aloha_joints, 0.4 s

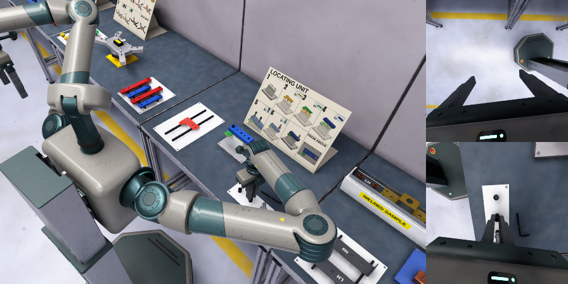R joints 116 72 -118 136 -88 82 -7, 412 -359 42, 0 0 -100, 93 -36 0, 12. L joints 128 20 49 122 47 90 25, 78 570 316, 0 0 -100, 0 -100 0, 128. Torso joints 632. Base. Camera -199 -664 1069, 53 43 -73, 63 -78 0
[2.229, 0.342, 0.855, 2.132, 0.820, 1.573, 0.438, 1.00, 2.018, 1.249, -2.067, 2.367, -1.528, 1.426, -0.121, 0.09, 0.632, 0.000, 0.000, 0.000]

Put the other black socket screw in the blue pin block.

[2.233, 0.340, 0.850, 2.124, 0.815, 1.579, 0.441, 1.00, 2.141, 1.246, -2.055, 2.355, -1.409, 1.493, -0.142, 0.00, 0.629, 0.000, 0.000, 0.000]
